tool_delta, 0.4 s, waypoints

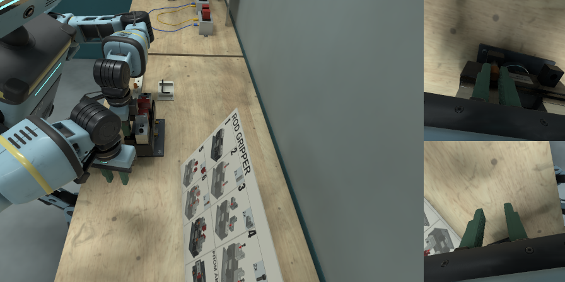R -197 568 344, 0 100 0, -99 0 12, 30. L -219 590 538, 0 100 0, -11 0 99, 13. Base. Camera 694, 7 75 65, 100 -9 0

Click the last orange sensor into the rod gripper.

R500500500 L499500497500500500515 B500500500
